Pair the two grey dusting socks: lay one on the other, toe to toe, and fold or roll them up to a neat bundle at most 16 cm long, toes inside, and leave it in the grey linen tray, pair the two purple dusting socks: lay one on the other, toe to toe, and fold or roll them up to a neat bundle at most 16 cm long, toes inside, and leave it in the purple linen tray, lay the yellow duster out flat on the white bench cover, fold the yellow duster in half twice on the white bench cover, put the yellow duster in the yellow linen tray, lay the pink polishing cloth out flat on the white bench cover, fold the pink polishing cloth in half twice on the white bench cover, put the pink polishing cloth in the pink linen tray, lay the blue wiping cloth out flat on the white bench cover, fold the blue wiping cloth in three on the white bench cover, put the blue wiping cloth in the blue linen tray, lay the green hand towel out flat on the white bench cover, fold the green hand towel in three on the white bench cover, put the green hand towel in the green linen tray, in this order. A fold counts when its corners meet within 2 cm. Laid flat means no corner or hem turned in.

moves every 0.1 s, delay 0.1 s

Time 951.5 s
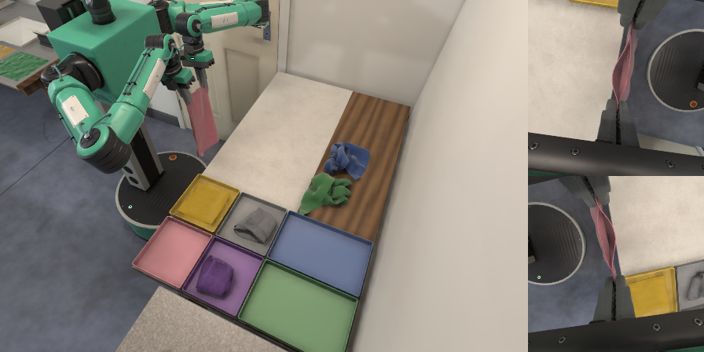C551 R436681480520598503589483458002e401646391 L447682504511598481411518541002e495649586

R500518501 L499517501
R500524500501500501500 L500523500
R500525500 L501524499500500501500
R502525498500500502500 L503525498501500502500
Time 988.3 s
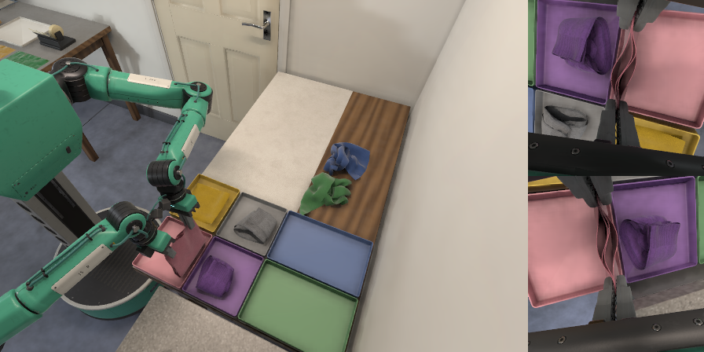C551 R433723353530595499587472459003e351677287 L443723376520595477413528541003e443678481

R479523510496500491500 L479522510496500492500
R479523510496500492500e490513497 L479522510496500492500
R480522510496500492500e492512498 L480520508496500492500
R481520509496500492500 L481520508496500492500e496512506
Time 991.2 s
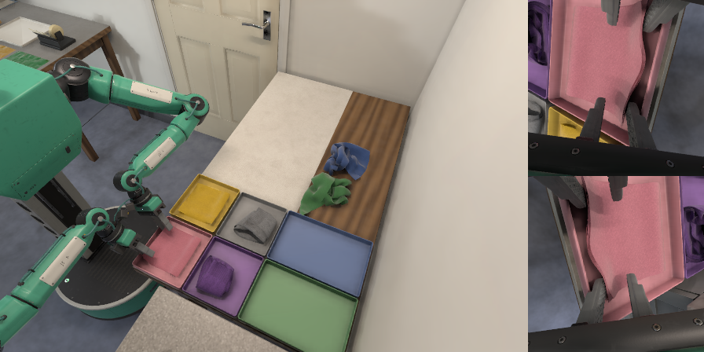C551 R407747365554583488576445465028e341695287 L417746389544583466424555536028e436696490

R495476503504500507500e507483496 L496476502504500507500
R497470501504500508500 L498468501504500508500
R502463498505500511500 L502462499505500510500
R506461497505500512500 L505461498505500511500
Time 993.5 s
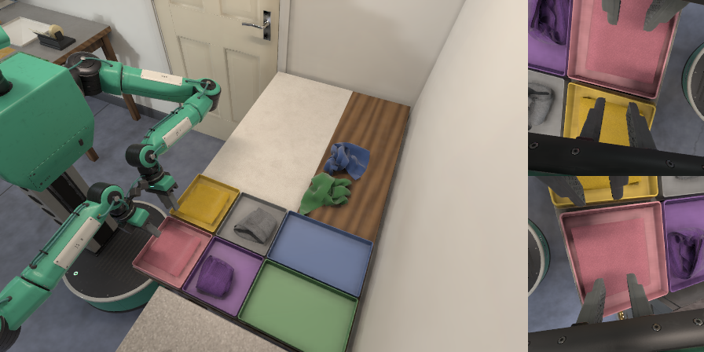C551 R416728376536593497585466460028e355683295 L427727399526593475415534540028e450685498

B516557499
B518561500
B519566500
B520569500
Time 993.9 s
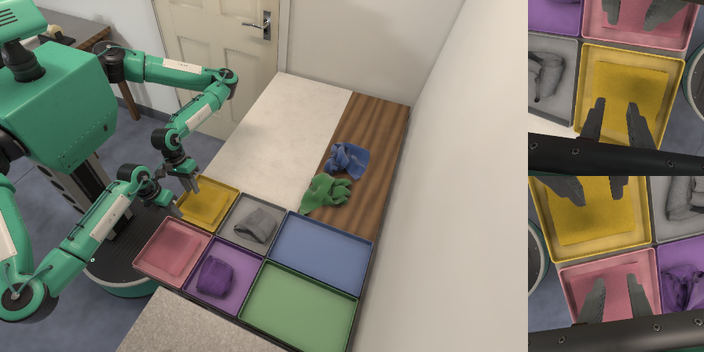C551 R435728396536593497585466460028e375683319 L445727420526593475415534541028e471685521

B520570500
B520571500
B520570500
B520569500
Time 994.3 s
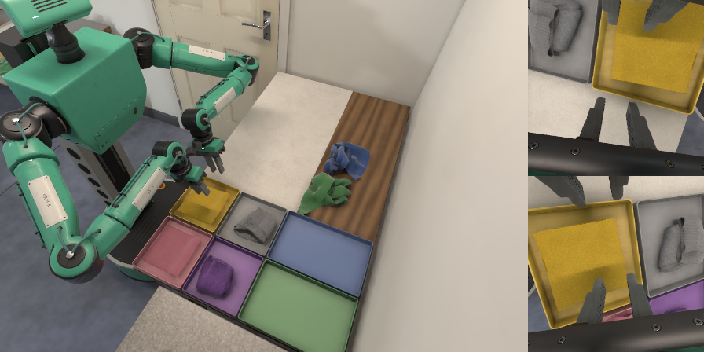C551 R455728419536593496585466460028e395683342 L466727443526593475415534541028e491685544

B519567500
R499499500 B518563499
B517559500
B515555500
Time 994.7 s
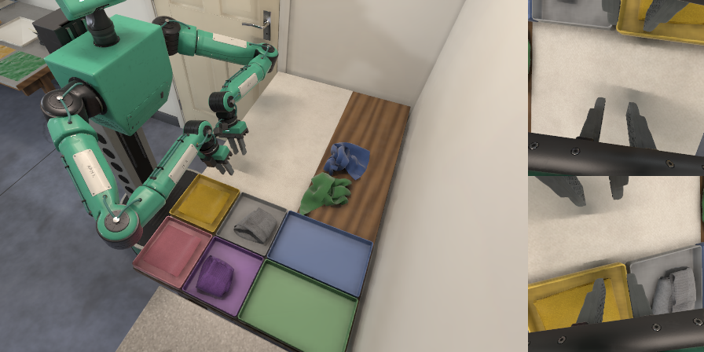C551 R472728439536593496585466460028e409683358 L483727462525593474415534541028e505685560

B513548500
B512542500
B510534500
B508527500
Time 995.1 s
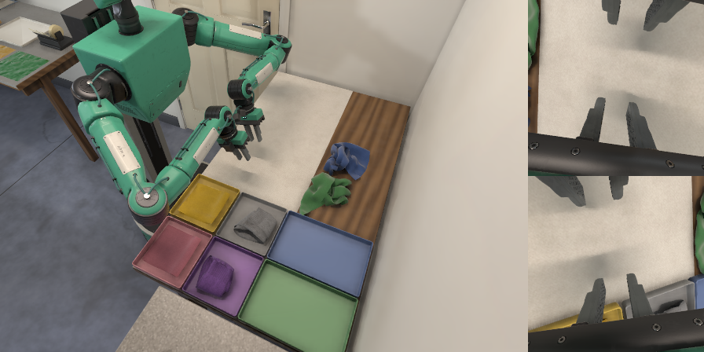C551 R487728456536593496585466460028e426683377 L498727480525593474415534541028e522685579

B506519500
B503511500
hold
hold
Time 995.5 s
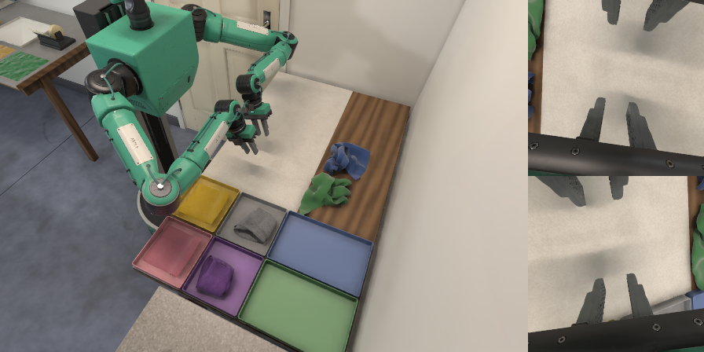C551 R492728462536593496585466460028e430683381 L503727485525593474415534541028e526685583

hold
hold
hold
hold
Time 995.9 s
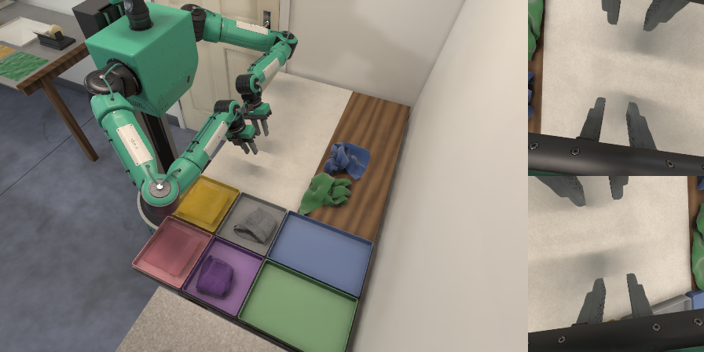C551 R492728461536593496585466460028e430683381 L502727485526593475415534541028e525685583

hold
hold
L509496499500500500504
L520493497500500499500
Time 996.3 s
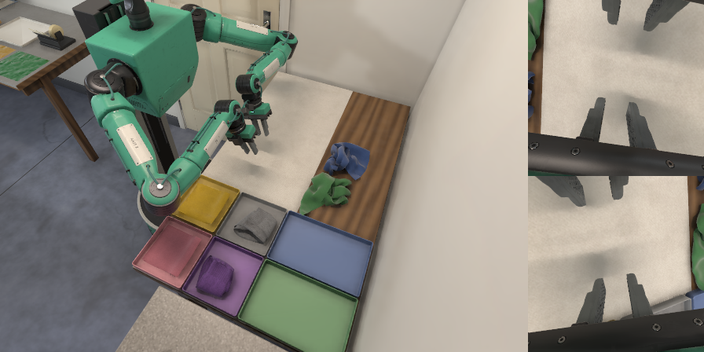C551 R492728461536593496585466460028e430683381 L503727485525593475415534541028e525685583

L528491497
L531491497501499498500
L535490496
L539490496501499498500
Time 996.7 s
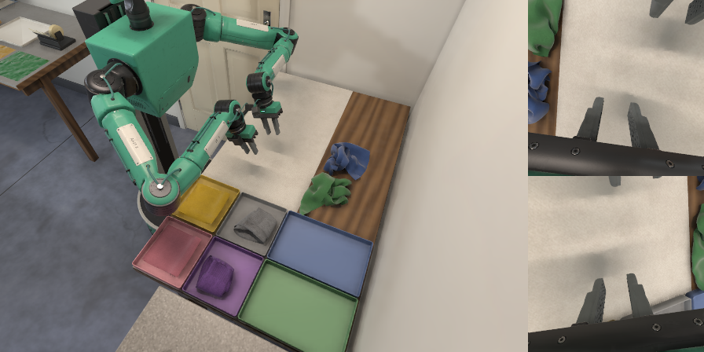C551 R492728461536593496585466460028e430683381 L517723483527593476416535540032e526681585

L543490496
L545490497501499498505
L547492497501499497500
L548493497
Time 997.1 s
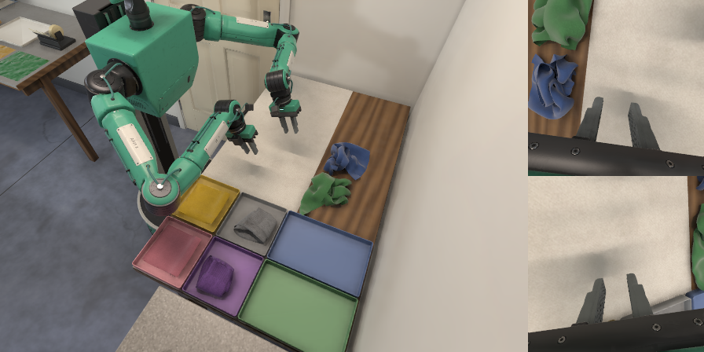C551 R492728461536593496585466460028e430683381 L533720482529593477416536540037e527678586

L549493498500499498500e502491497
L550494499500499497500e502490496
L550496500501499497500
L550499500501499497500
